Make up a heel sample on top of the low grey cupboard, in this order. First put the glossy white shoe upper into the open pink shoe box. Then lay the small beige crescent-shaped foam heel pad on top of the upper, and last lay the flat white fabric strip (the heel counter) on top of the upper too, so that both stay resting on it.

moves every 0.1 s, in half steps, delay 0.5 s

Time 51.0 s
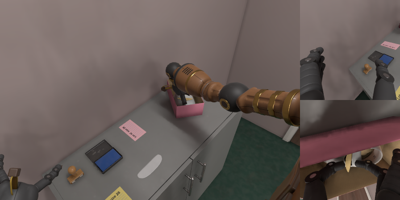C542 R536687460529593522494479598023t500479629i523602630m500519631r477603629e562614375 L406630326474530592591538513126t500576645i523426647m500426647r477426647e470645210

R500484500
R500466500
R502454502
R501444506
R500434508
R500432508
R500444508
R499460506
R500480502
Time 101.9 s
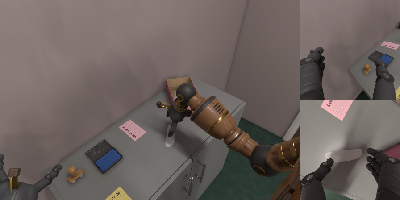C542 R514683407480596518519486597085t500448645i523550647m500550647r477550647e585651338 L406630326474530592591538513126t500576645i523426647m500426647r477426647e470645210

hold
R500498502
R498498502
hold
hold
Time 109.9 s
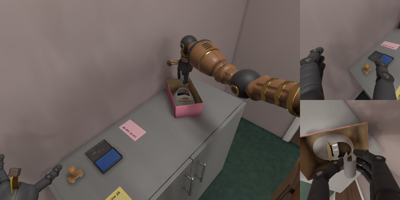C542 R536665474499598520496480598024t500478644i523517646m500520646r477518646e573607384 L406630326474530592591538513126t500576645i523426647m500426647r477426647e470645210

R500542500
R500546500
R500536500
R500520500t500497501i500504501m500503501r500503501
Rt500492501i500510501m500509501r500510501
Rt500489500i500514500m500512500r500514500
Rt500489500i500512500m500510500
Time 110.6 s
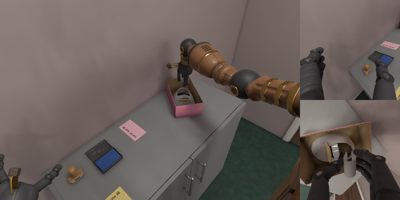C542 R536670474499598520496480598024t500478644i523517646m500520646r477518646e572607384 L406630326474530592591538513126t500576645i523426647m500426647r477426647e470645210

hold
Rt500497500
hold
Rt500497500i500504500m500504500r500504500
R502500498t500488500i500512500m500512500r500513500
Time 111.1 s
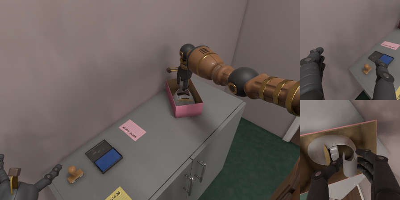C542 R536675474499598521496479598037t500472645i523525647m500527647r477526647e570605384 L406630326474530592591538513126t500576645i523426647m500426647r477426647e470645210

R500504498t500487500i500513500m500512500r500513500 L500498498
R502508500t500490500m500509500 L500500502
R502508502
R502504502
R500502500
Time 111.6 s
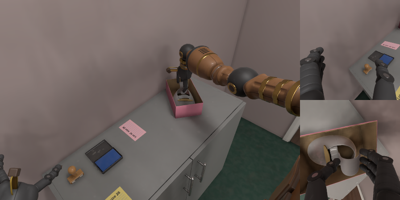C542 R536675474499598521496479598050t500465645i523533647m500533647r477533647e570605384 L406630326474530592591538513126t500576645i523426647m500426647r477426647e470645210

hold
hold
R498500498
hold
hold
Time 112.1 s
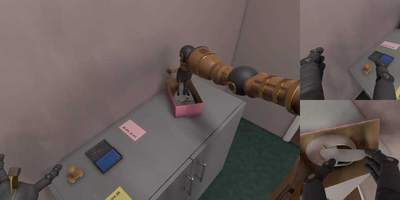C542 R536677474499598520496480598074t500453645i523545647m500545647r477545647e570604384 L406630326474530592591538513126t500576645i523426647m500426647r477426647e470645210

hold
hold
hold
R502498500
hold
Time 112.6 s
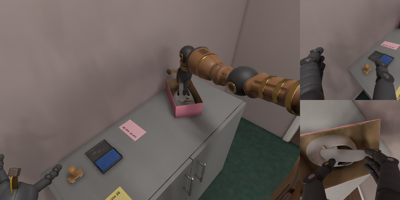C542 R536677474499598521496479598074t500453645i523545647m500545647r477545647e570604384 L406630326474530592591538513126t500576645i523426647m500426647r477426647e470645210

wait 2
R503482495t500491500i500509500m500509500r500509500
R504466489t500487500i500513500m500513500r500513500
R511456480502500500500
R510450473504500501500 L502498498
R509450469505500503500 L500500498
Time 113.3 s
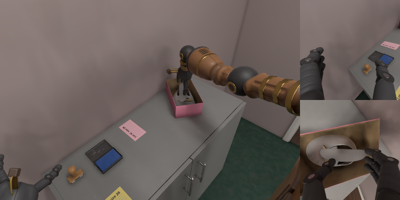C542 R536677474499598521496479598074t500453645i523545647m500545647r477545647e570604384 L406630326474530592591538513126t500576645i523426647m500426647r477426647e470645210

R510454465507500504500 L498500500
R512456462509500504500
R515456458511500504500
R518454457513500505500
R517460461511500504500
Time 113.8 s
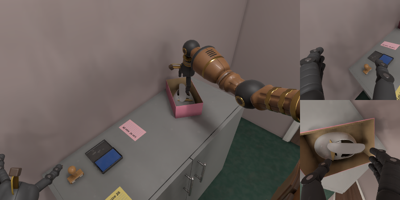C542 R539666469499597523496477597098t500442645i523558647m500557647r477557647e577616380 L406630326474530592591538513126t500576645i523426647m500426647r477426647e470645210

R515470470507500504500
R508484483
R503494495500500500500
hold
hold
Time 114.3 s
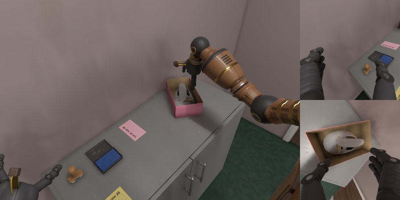C542 R542654458495594534497465594099t500441645i523558647m500558647r477558647e592628374 L406630326474530592591538513126t500576645i523426647m500426647r477426647e470645210

hold
hold
hold
hold
hold
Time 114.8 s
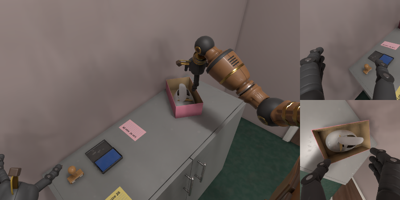C542 R543651455494593537498463593099t500441645i523558647m500558647r477558647e597630372 L406630326474530592591538513126t500576645i523426647m500426647r477426647e470645210

hold
hold
hold
hold
hold
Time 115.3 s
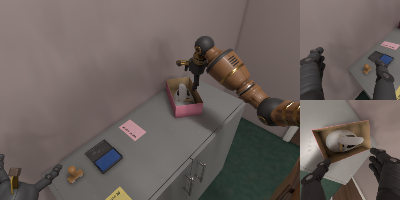C542 R543651455494593536498463593099t500441645i523558647m500558647r477558647e597630372 L406630326474530592591538513126t500576645i523426647m500426647r477426647e470645210

hold
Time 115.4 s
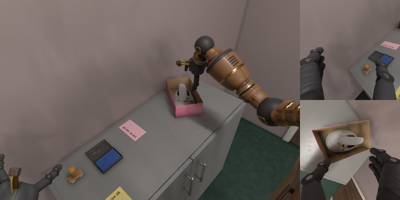C542 R543651455494593536498463593099t500441645i523558647m500558647r477558647e597630372 L406630326474530592591538513126t500576645i523426647m500426647r477426647e470645210

hold
hold
hold
hold
hold
hold
L500498498
R500498498
R502500500
R502500502 L500500502
hold
hold
hold
hold
hold
hold
hold
hold
hold
hold
hold
hold
hold
hold
hold
hold
hold
hold
R498498498
hold
R500498498 L500500498
R496500501 L498502500
L498500500
hold
hold
hold
R504500499
hold
hold
R500498500
hold
hold
hold
hold
hold
hold
hold
hold
hold
hold
hold
hold
hold
hold
hold
hold
hold
hold
hold
hold
hold
hold
hold
hold
L500498498
R500498498
R502500500
L502500502
hold
hold
hold
hold
R496500499 L498500498
hold
hold
hold
hold
hold
hold
hold
hold
hold
hold
hold
hold
hold
R502498498 L500498500
R498500502 L498500500
hold
hold
R500498498
hold
R504500499
hold
hold
R500498500
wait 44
done
